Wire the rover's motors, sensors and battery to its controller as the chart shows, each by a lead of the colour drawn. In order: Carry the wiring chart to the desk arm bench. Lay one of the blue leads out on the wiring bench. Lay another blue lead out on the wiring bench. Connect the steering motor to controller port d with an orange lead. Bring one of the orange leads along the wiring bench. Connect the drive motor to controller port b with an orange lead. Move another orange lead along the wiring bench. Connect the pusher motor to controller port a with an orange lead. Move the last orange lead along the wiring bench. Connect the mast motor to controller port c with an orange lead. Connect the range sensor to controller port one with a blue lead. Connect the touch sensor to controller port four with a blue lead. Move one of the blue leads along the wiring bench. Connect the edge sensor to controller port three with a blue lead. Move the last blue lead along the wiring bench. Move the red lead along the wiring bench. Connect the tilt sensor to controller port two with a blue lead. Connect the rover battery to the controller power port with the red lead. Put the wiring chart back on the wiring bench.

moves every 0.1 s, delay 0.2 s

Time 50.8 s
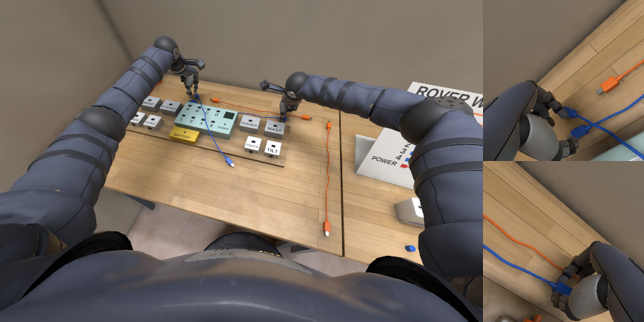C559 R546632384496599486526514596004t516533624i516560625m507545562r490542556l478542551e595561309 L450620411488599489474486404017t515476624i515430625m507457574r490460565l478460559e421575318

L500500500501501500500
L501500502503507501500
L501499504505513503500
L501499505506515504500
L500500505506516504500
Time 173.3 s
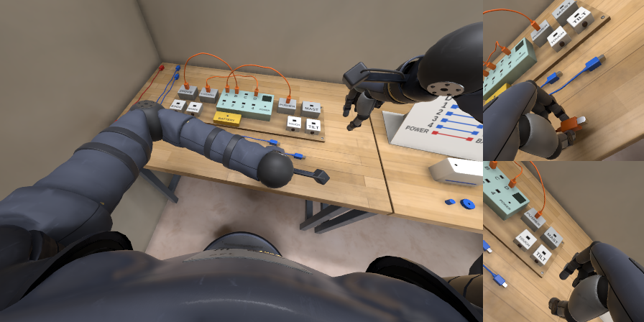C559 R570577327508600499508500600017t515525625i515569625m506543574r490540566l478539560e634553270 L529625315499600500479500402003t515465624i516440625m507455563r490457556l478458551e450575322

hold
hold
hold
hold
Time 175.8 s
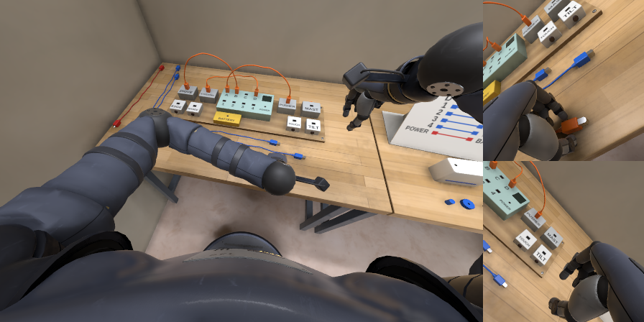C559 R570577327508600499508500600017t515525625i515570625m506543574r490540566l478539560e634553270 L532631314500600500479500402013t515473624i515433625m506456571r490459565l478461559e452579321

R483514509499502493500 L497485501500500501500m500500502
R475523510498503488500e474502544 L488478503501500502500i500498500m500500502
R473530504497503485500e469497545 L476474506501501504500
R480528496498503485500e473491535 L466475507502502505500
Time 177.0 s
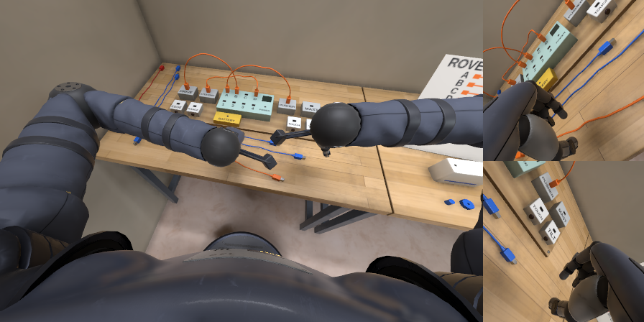C559 R563599320545589491518501598017t515525625i515569625m506543574r490540566l478539560e617546294 L490612328480598508473502404017t515476624i515431625m506456574r490460566l478461560e414560319

R473517489498502492500e448479536 L458496529504504513500
R470517492499502492500e442485534 L457497528505504514500
R474516494499502493500e447493525 L456499526505504513500
R472516497498502493500e445495521 L458502523505504513500
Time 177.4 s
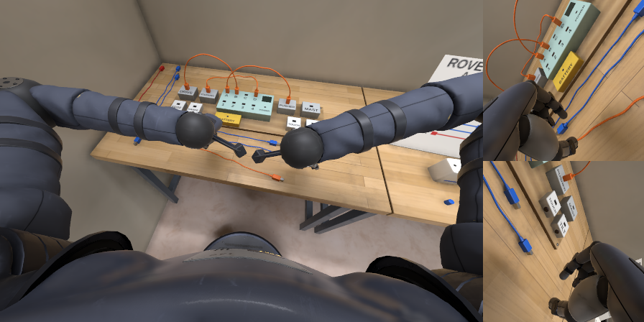C559 R555606315554583488520501598017t515525625i515569625m506543574r490540566l478539560e603541304 L474611339466593514468502405017t515476624i515431625m506456574r490460566l478461560e403555314

R463519501498502493500e431491519 L461505521505505515500
R459520504499502493500e431496515 L462510519505505516500
R463519504499501493500e445509509 L463516518505504514500
R474517502499501495500e462517504 L469519515505504512500
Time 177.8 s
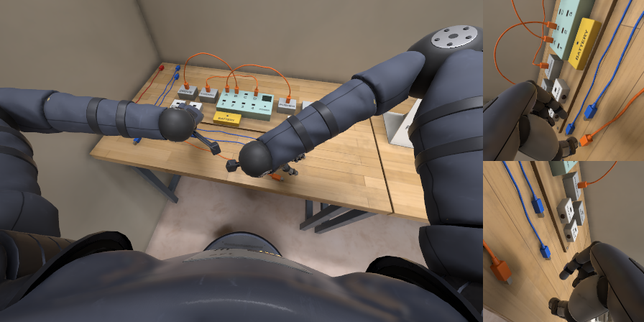C559 R541613314563576485523500597017t515525625i515569625m506543574r490540566l478539560e577537315 L455611349448582523461501408017t515476624i515431625m506456574r490460566l478461560e393551306

R485514500499501496500e479520502 L477520511504503509500
R493509500e490514501 L486515506502502505500
R497504500e499505501 L493507503
hold
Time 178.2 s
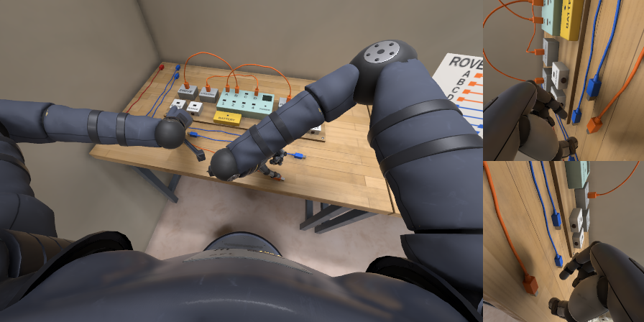C559 R532619315568571483525500597017t515525625i515569625m506543574r490540566l478539560e559542317 L442618355437571531456500410017t515476624i515431625m506456574r490460566l478461560e388553302

hold
hold
hold
R499512499t500503500i500496500 L501513499t500497500i500504500
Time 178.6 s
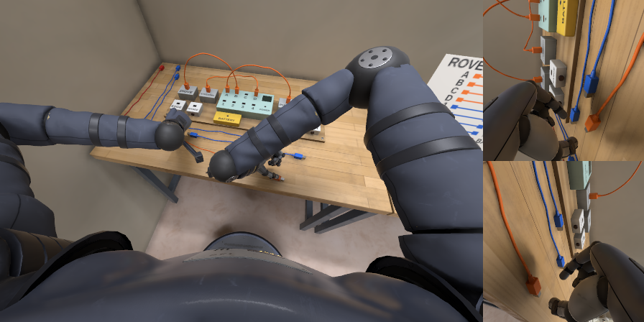C559 R531620315568571483524500597017t515525625i515569625m506543574r490540566l478539560e558544317 L441620356437571531456500410017t515476624i515431625m506456574r490460566l478461560e388554301

R499524499500501499500t500505499i500496499l500500499e495523501 L501525499i500504499
R499527499t500503500i500497500 L501528500500499501500t501493499i501508498m500500497r500499498l501500498
R499522500t500503499i500498499e499522499 L501522501t500501500i500501500m499500500r500499500l501500500e507509506
R500512499t500506499i500494499m500500498r500500498l501501499 L501512500t500497500i500503500m500500499r500500499l500500499
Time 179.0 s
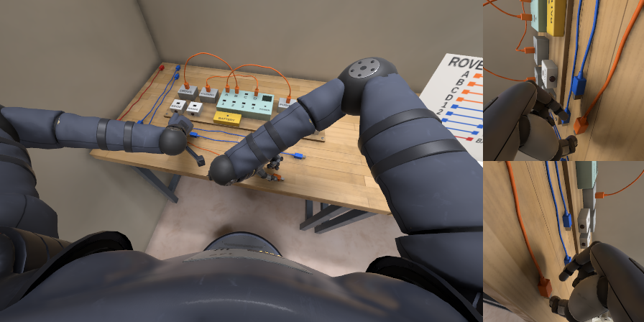C559 R531626315569570482525500597012t515528624i516566625m506543574r490540566l478539559e557548318 L441626356437571531456500410013t515473624i515434625m506456574r490460566l478461560e389556302

R501504499t500501500i500499500m500500501r500500499l501500500 Lt500501501i499498501m500500502r500500501l500500501
R500501499t500503499i500497499m500500499r500500499l501500500 Lt500497500i500502500m500500501
Rt500499500i500501500m500500501r500500501l500500501 Lt501493498i501507498m500500498r500500498l500500498
Rt500504499i500496499m500500499r500500499l500500499 Lt501489497i502511497m500500497r500500497
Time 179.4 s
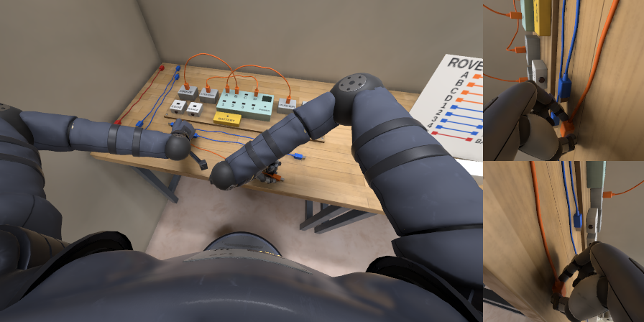C559 R531632314569570482525500597007t515531624i516563625m506543574r490540565l479539559e557555317 L441632356436570531457500410010t515471624i515436625m506457574r490460565l479461559e391560304

Rt500501501i500500501m500500501r500500501l500500501 Lt501493498i501507498m500500497r500500497l501500497
Lt500494499m500500497r500500497l501499498
Ri500501500l500500501 Lm500500497r500500497l501499498
Rt500506498i500494498m500500498r500500498l500500498 Lt500493498i500506498m500500497r500500497l500500498
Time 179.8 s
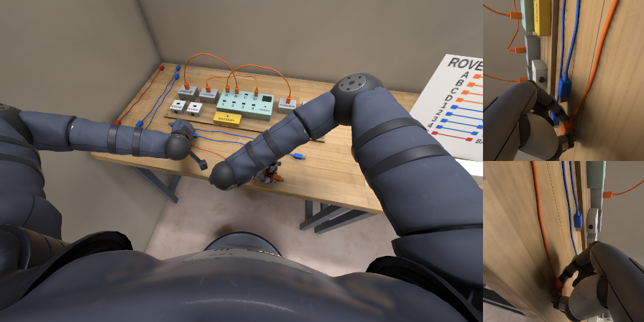C559 R531632314569571482525500597006t515533624i516563625m506543574r490540566l479539559e557555317 L441632356436570531457500410004t516467623i516440624m506457571r490460562l479460556e391560304

Rt501511497i501489497m500500497r500500497l501500497 Li501507498m500500497r500500497l500500498
Rm500500497r500500497
Ri501492498m500500497r500500497l501501497 Lt501493498m500500497r500499498l500499498
Rm500500497r500500497 Lt501492498i501508498m500500497l500499498
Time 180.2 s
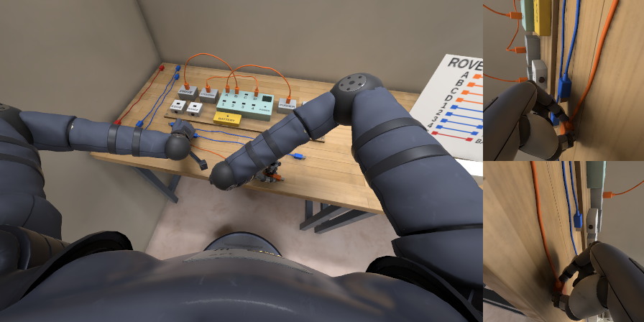C559 R531632314569571482525500597003t515534624i516561624m507543572r490540564l479539557e557555317 L441632356436570531457500410004t515467623i516440624m506456567r490460559l479460554e391560304

Ri502491497m500500497r500500497l500500498 Lr499499498
Rm500500497r500500497l500500498 Lm500499498r499499499l500499499
hold
R500498500500500501500t501511496i501490497m500500497r500501497l500501498 L500498500500500499500t501489497i501511496r500498499
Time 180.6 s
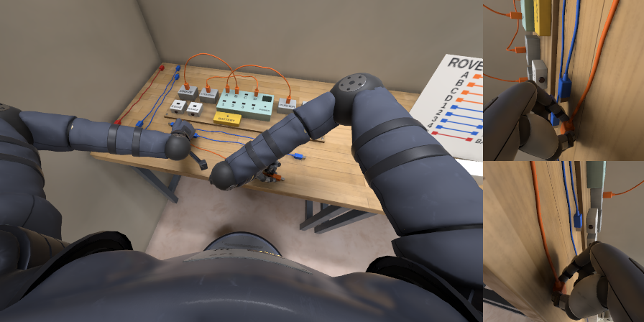C559 R531632314569571482525500597003t515534624i516561625m507544568r490540560l479540554e557555317 L441632356436570531457500410003t515467623i516440625m506456564r490459557l478459552e391560304

R502487501500501505500t501514495i501487496m500500497l500501498 L502487500498499495500t502486496i502514495
R505475503501501511500i502486495 L504475501496498491500
R510470505502501515500t501515495m500501498r500501499l500501499e531455498 L509469501494496488500t501486495i502514495
R513471507502502518500t502515495e536452493 L514471501493496486500
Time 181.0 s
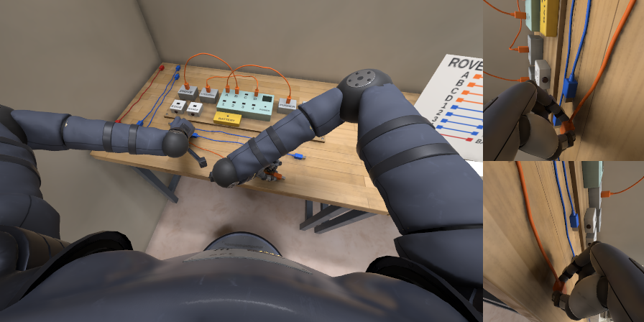C559 R531628315565574482526501597002t515535624i516561625m507544564r490541557l478541552e559553317 L442628356439574528458500409003t515466623i516440624m506455563r490457556l478458551e390559303

R515475508502502519500 L516475502492496485500
R517479510502502519500r499501499 L518479502492495484500e498488499
R519483511502502519500 L520482503492495484500e501488502
R519486511502502519500 L521486502492495484500
